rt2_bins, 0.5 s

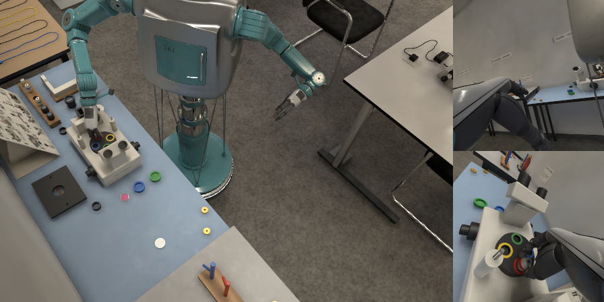R 361 -288 114, -1 1 -100, 96 28 0, 1, tips 2 35 124, 28 57 125, 7 45 69. L 45 399 150, 46 -58 -67, -83 -1 -55, 96, tips 15 12 123, 21 -106 124, 4 -106 125. Base. Camera 1150 403 1471, -54 -10 -84, -27 96 6

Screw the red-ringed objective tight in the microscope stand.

0 128 128 128 128 128 128 255 133 126 128 124 130 128 128 128 128 128 128 128 128 128 128 0 128 128 128 128 128 128 128 128 128 128 128 128
